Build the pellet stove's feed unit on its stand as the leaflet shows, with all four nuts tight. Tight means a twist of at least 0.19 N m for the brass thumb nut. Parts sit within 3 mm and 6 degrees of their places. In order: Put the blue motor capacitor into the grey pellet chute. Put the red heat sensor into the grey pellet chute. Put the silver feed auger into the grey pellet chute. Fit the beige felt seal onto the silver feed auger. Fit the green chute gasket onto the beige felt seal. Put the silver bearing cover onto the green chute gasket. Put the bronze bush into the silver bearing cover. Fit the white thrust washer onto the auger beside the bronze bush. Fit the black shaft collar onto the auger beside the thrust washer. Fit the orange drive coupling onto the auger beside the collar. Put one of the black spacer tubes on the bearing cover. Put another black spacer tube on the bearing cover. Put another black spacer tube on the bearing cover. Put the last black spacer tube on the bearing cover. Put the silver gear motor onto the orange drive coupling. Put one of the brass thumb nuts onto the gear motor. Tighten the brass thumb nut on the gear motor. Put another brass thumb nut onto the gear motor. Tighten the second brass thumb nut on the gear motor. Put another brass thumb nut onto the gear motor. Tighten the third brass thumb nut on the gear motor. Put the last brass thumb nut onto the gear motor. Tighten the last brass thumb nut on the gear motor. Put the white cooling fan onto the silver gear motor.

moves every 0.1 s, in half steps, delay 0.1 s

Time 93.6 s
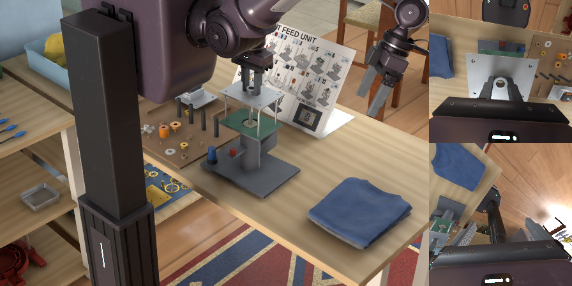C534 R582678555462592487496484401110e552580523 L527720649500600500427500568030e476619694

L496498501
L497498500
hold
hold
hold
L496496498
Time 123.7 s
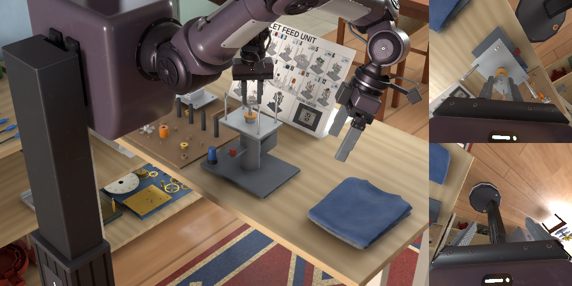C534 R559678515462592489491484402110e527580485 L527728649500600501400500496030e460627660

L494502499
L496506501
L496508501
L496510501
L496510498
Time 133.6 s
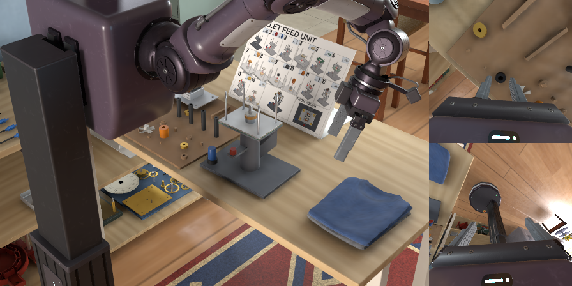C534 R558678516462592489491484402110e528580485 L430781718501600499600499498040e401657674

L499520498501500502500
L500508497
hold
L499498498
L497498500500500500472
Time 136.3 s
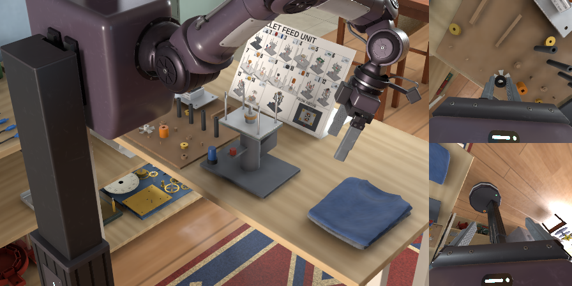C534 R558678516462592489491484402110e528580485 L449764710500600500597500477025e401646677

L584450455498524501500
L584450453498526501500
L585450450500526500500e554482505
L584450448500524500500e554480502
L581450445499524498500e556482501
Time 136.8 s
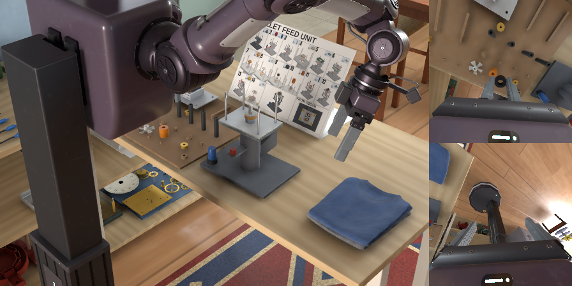C534 R558678515462592489491484402110e527580485 L472750697499600500589500455025e412641678

L580450443499524498500
L576448441500524500500
L575448440500526500500
L574450438500526500500
L572452437500524500500e571480485
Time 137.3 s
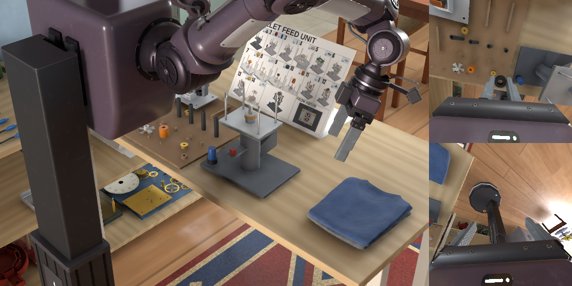C534 R558678515462592489491484402110e527580485 L494737681500600500576500435025e427637677

L574454435500524500500e572480479
L574456433500524500500e575482474
L571462431500524500500e576474469
L566468434499524498500e573468464
L555480437499520498500
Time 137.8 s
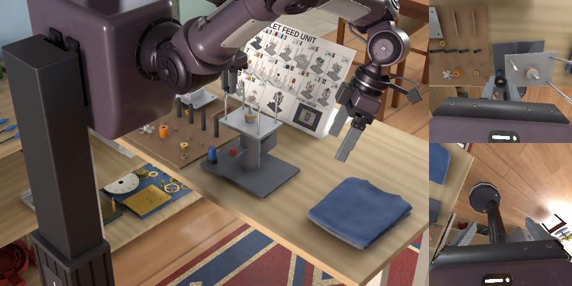C534 R559678515462592489491484402110e527580485 L515726663499600499559500419025e446630670

L547490443500518500500
L537502453500516500500
L530508463499512498500
L521510475500508497500
L513508483502506499500
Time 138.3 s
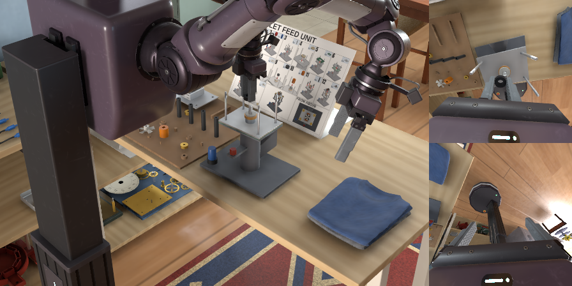C534 R559678515462592489491484402110e527580485 L526727651500600500547500412025e457631662

L504504492
hold
L497500500
hold
hold
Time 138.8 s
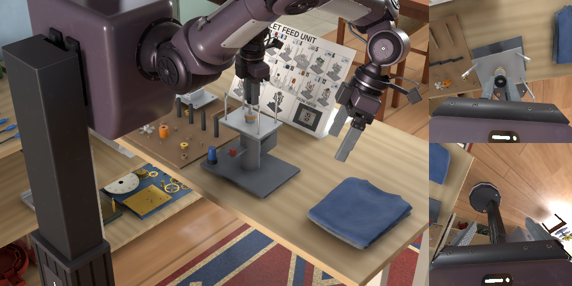C534 R558678515462592489491484402110e527580485 L527728650500600500546500411025e458631661

L494502499
L493504498
L494506499
L496506501
L496506501
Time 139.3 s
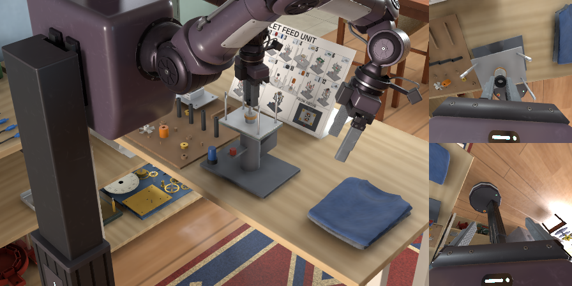C534 R558678515462592489491484402110e527580485 L526729650500600500546500411025e458632661

L497506500
L499504498
L499504498
L497504500
L497504502499502498500
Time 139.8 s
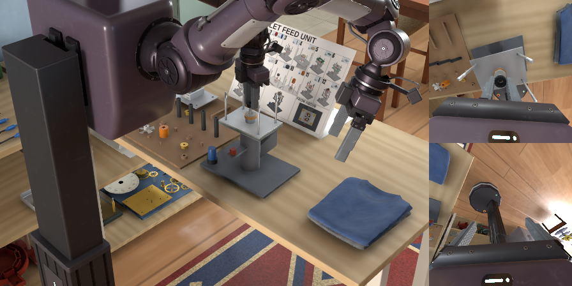C534 R559678515462592489491484402110e527580485 L527731650500600500546500411025e459633661

L495502504
L491504502500500500500
L492504499
L495504496
L499502496
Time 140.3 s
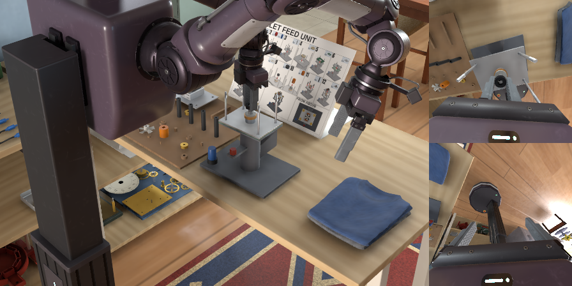C534 R558678515462592489491484402110e527580485 L526732650500600500546500411025e458634661

L499504496
L497504500
L497502502
L497500502
hold
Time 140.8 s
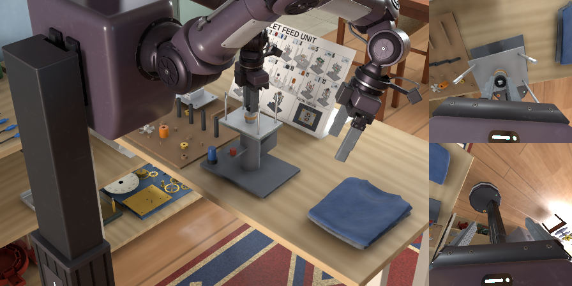C534 R558678515462592489491484402110e527580485 L526733650500600500546500411025e459635661

hold
L496506501
L496512501
L497512500
L497510500
L497506500
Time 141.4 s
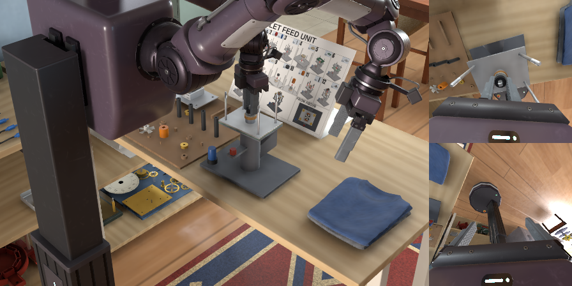C534 R559678515462592489491484402110e527580485 L526736650500600500546500411025e459636660

L497502500
L496500501
hold
hold
hold
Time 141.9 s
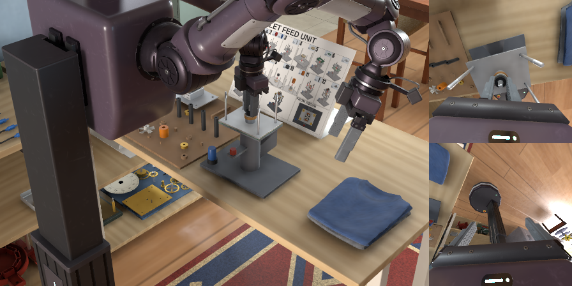C534 R559678515462592489491484402110e527580485 L526737650500600500546500411025e459637660

hold
hold
hold
L496498501
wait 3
L496500498500500500515
hold
L496498501
L496498501
hold
hold
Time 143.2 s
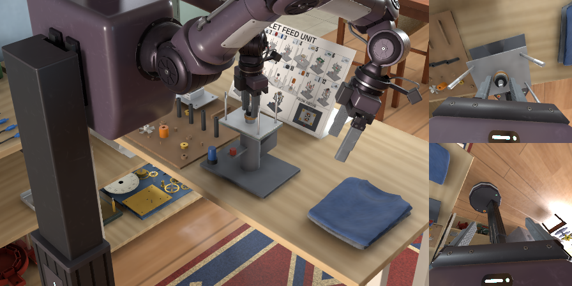C534 R559678515462592489491484402110e527580485 L526737650500600500546500411040e459637661

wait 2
L497474500
L497446500500498500500
L494426505500486500500e493458508
L486420511500474500504e486444511
L472438523500472500500e476454515
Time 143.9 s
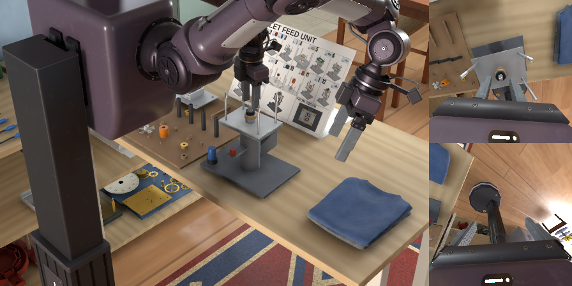C534 R559678515462592489491484402110e527580485 L526725651500600500552500415040e456628663

L459466535500474500500
L444498549500472500500
L434522559500468500500
L431542558498464501500
L433550554498464501500
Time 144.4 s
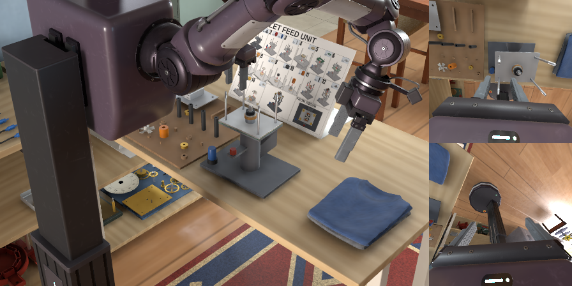C534 R558678515462592489491484402110e527580485 L512722663500600500574500433044e441628672

L435554550500464500500
L436556548500464500500e456526518
L436556548500464500500e458526514
L438558548502464499500e458530511
L436560548500464500500
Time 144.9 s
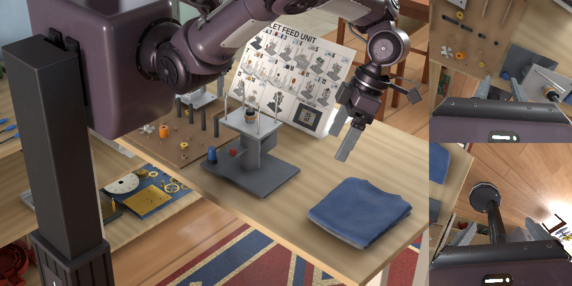C534 R559678515462592489491484402110e527580485 L495737676500600499593500462044e428636676

L437560546500464500500e454544504
L438560544500464500500e453554500
L434562542500464500500e453550497
L434562539502464499500e452552493
L433562537502464499500e452556488
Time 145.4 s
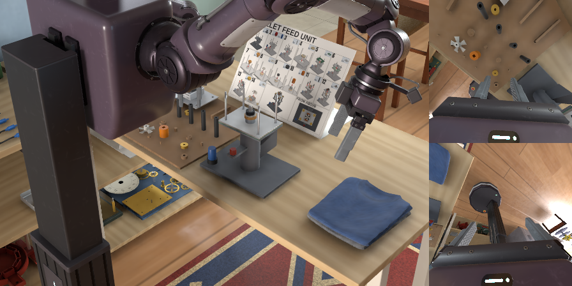C534 R558678515462592489491484402110e527580485 L478755689500600499600500496044e414649677

L432560536500464500500e453556483
L433556530500466500500e460550483
L441544518500472500500e463538483
L454530512502480499500e470526487
L475514506502490499500
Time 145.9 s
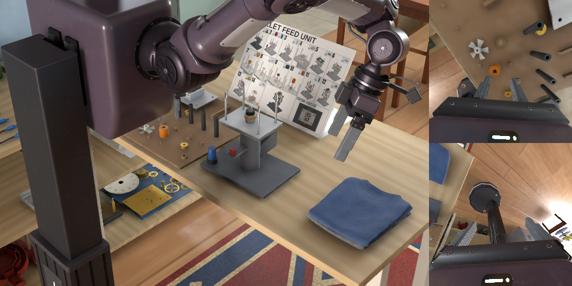C534 R558678516462592489491484402110e528580485 L461769696500600499596500527044e402661672

L491502502500496500500
L500498497
hold
hold
hold
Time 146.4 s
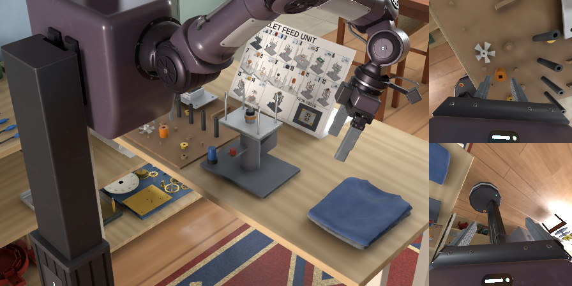C534 R558678515462592489491484402110e528580485 L459771697500600499595500530044e402661672

L499498498
hold
L500500497
hold
L499498498
hold
L497506500500492500500
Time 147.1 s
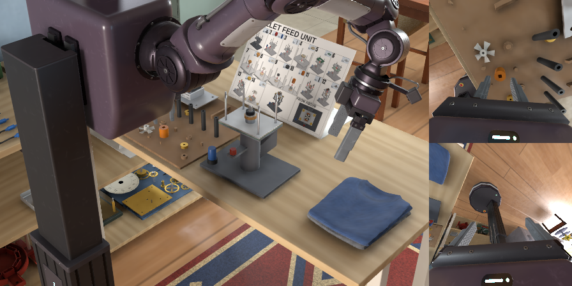C534 R558678515462592489491484402110e528580485 L460771697500600499596500530044e402661672

L496520498500480500500e504524489
L496532498502478499500e505536484
L496540498e514536485
L499538498e517532485
L499530498500500500500e515526487
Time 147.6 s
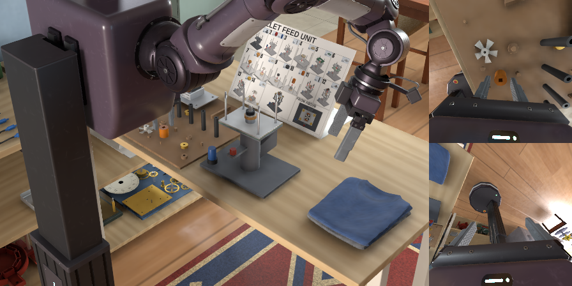C534 R558678515462592489491484402110e528580485 L459778697500600500591500541044e404669669

L497516500
L499506498
hold
hold
L497498500500500500471
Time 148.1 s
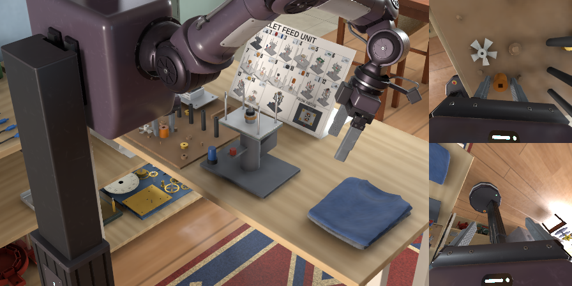C534 R558678515462592489491484402110e528580485 L459782697500600499591500541044e405670668

hold
hold
hold
hold
hold
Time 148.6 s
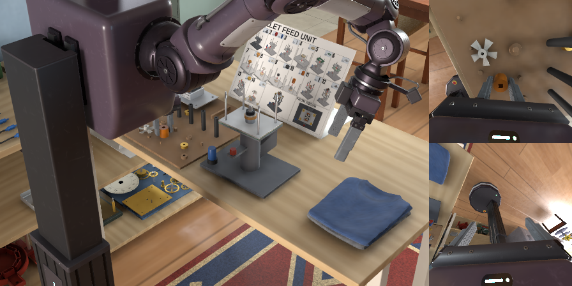C534 R558678515462592489491484402110e528580485 L459782697500600499591500541029e405670668

hold
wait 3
L499476498
L500450500500502500500e480492503
L501424502500512500500
L502410499500524500500
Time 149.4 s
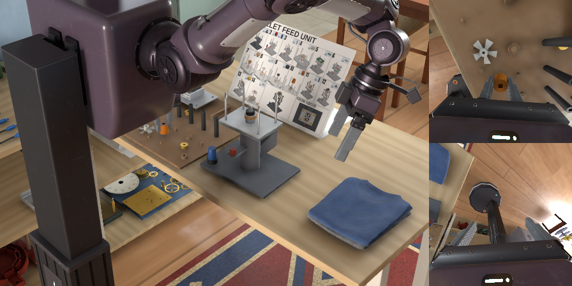C534 R558678515462592489491484402110e527580485 L460775697500600499592500539028e400668669

L513402498500532500500
L526406495500534500500e507462520
L549422486498532501500e532472516
L571438475498532501500
L583452461500532500500
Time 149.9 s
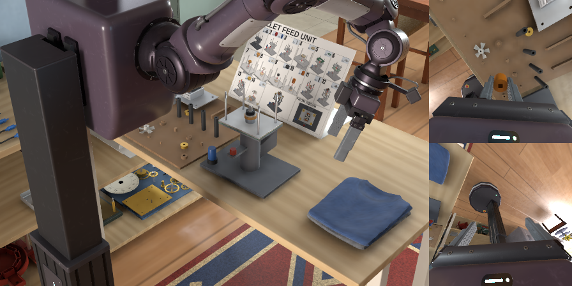C534 R558677515462592489491484402110e528580485 L468751695500600499599500511028e403660673

L583460451500534500500e569484509
L582462442500534500500e576466511
L579462439500534500500e579458509
L577462436500534500500e580454503
L576460434500532500500e579456496
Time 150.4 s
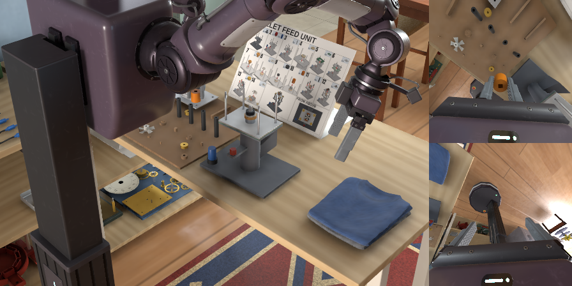C534 R558678515462592489491484402110e527580485 L491741681500600500598500479028e422651675

L576456434499532498500e580454491
L573458434499534498500e585450484
L568460434500534500500e582458477
L564464438500530500500e576458471
L557470443500526500500e568454467
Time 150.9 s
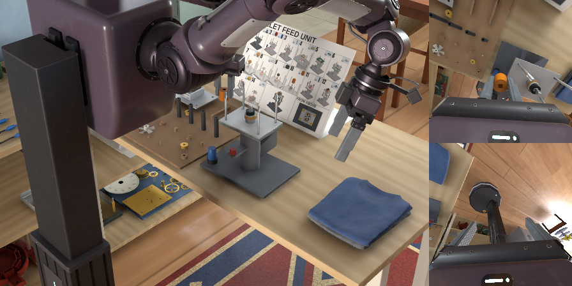C534 R559678515462592489491484402110e527580485 L512730663500600500586500449028e444639670

L552476452500524500500e561466465
Re505500506 L542486459499520498500e551482468
L533490468499516498500e541484472
L526494478500512497500e535484477
L517500485502508499500e526496481
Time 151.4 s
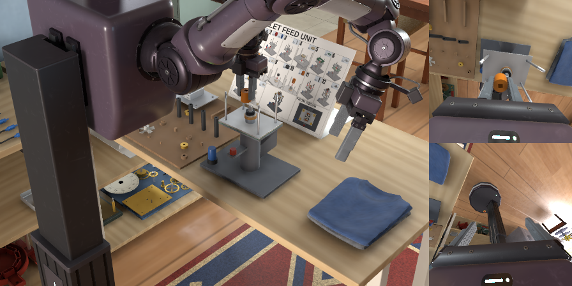C534 R559678515462592489491484402110e528579485 L525725651500600499575500433028e456632663

L507500492e517498490
hold
hold
L496500501
L497498500500502500500
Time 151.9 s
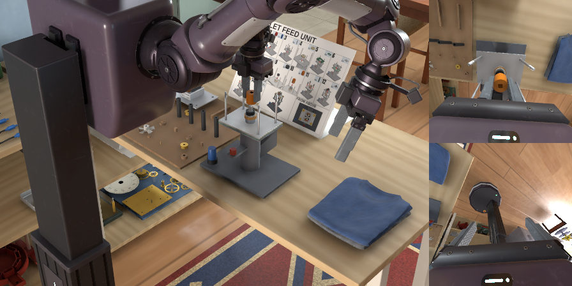C534 R558678515462592489491484402110e528579485 L527725650500600500573500432028e457631662

L494500499500504500500
L493502498500506500500
L494504499
L494506499
L496508501
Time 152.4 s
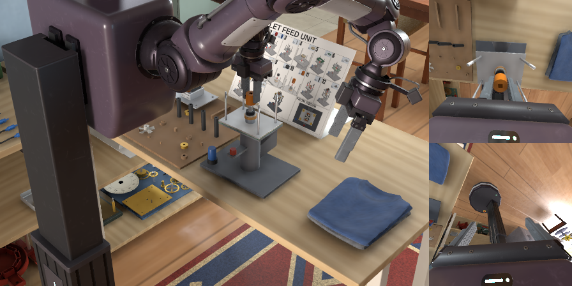C534 R559678515462592489491484402110e528579485 L526726650500600500571500429028e457632662

L496508501
L497508500
L497508500
L497508500
L497506500
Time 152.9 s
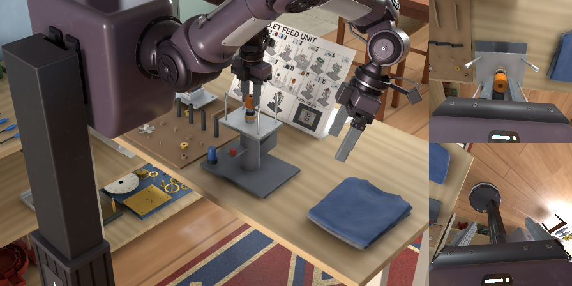C534 R559678515462592489491484402110e528579485 L526729650500600500571500429028e458633662

L497506500
L497508500
L497508500
L497508500
hold
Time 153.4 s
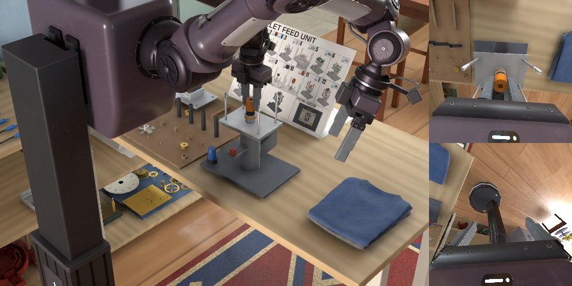C534 R558678515462592489491484402110e528579485 L526731650500600500571500429028e458635661

hold
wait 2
L496498501
L494498502
hold
hold
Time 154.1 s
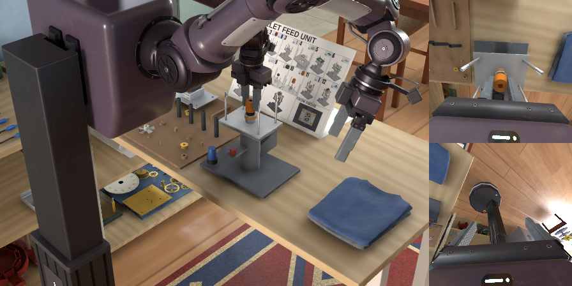C534 R559678515462592489491484402110e528579485 L526732650500600500571500429028e458635661

hold
L497498500500500500516
hold
hold
hold
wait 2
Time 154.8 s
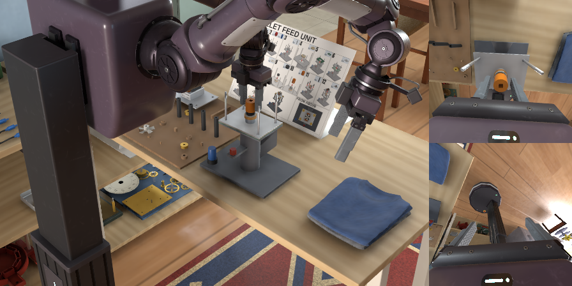C534 R558678515462592489491484402110e528579485 L526732650500600500571500429044e458635661

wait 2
L494476499
L493452498500504500500
L484438499500514500500
L466438501500528500486e478446514
L441446501500538500500e455440526
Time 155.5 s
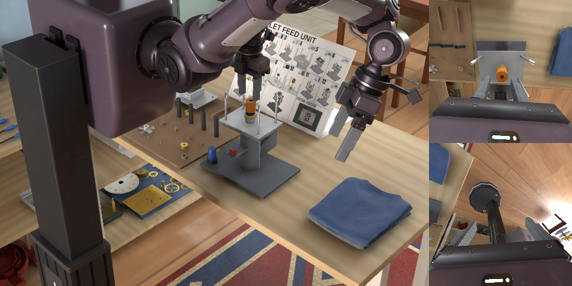C534 R559678515462592489491484402110e527580485 L523720650500600500562500422044e454626664

L418460503500542500500e438442531
L404478504500544500500e429454532
L399494505498546501500
L399510505500546503500
L402518505501546502500
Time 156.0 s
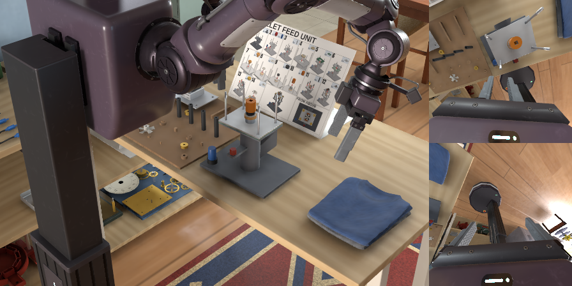C534 R558678515462592489491484402110e527580485 L498716651500600500525500403030e434617673

L403524507500546500500
L403528507498546501500
L406530505500544503500
L415528503500540500500
L431520501500532500500
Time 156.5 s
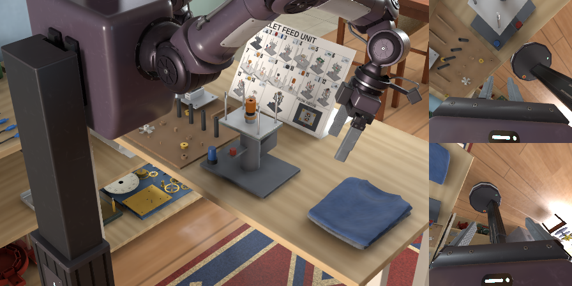C534 R558678515462592489491484402110e527580485 L474723652500600500483500402030e413619678

L447512502500524500500
L471504501500514500500
L489502498
hold
hold
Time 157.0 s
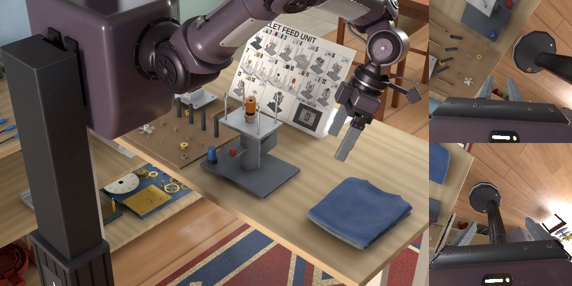C534 R558678515462592489491484402110e528580485 L467725653500600500471500404030e406620678

hold
L497498500
B503502497
B511509490
B523518479
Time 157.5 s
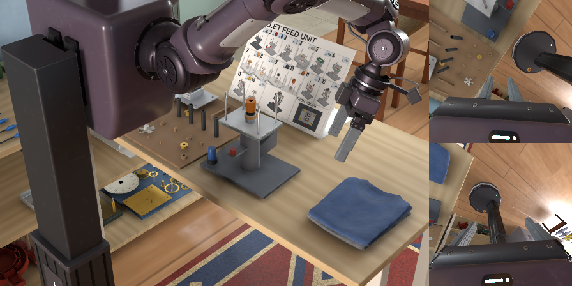C534 R558678515462592490490485402110e527580487 L468724653500600500470500405030e408620680

B533525470
B540530464
B542532462
B541531464
B535526469
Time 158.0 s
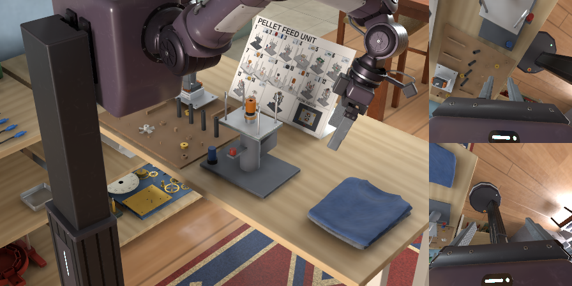C534 R559678527460592494477484404110e524580501 L487726676499600500458499409030e431620708

B525519476
B513510487
hold
hold
hold
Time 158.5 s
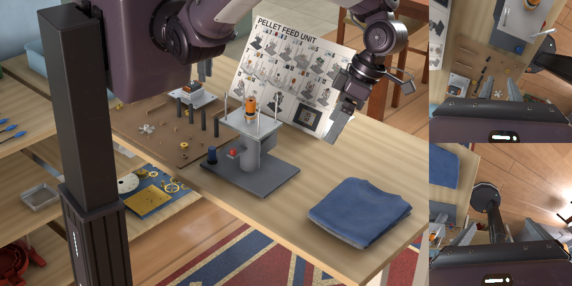C534 R558677529461592496473485405110e522580505 L494725681500600500454500411030e439620717

hold
hold
hold
hold
hold
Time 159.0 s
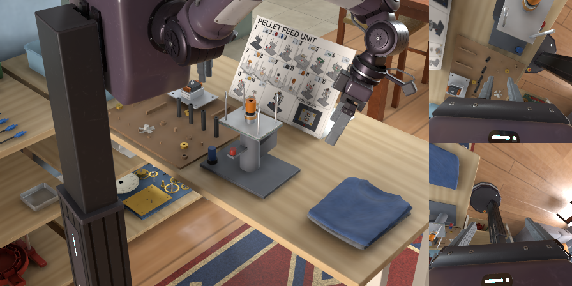C534 R559678530460592496473484405110e523580505 L495725681499600500454500411030e440620717

hold
hold
L501516514500496500500e500516503
L501536529500494500500e492532506
L503558535500492500500e496544505
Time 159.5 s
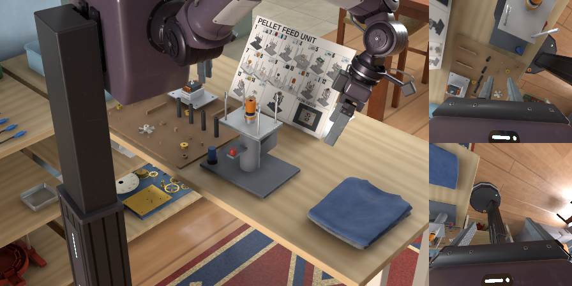C534 R559678529460592496473484405110e523580505 L495729684499600500456500410030e439624718

L506574535500488500500e507552502
Re504502502 L508584531500486500500e517552500
L515586527502486499500e529544496
L521584522502488499500
L526578518502488499500
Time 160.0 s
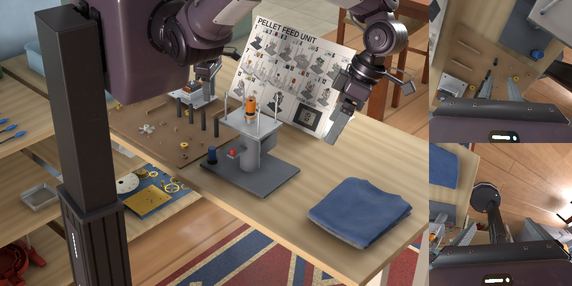C534 R558678529460592496473484405110e522580505 L498751692499600500467500406030e445637717

L521564512502490499500
L513546508500494497500
L505524504
L500506500500498500500
hold
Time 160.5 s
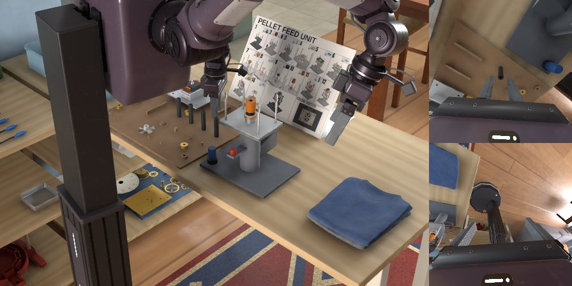C534 R558678529460592496473484405110e522580505 L502762694499600500472500404030e450643715

hold
L498522501
L500546503
L498556501
L500552500
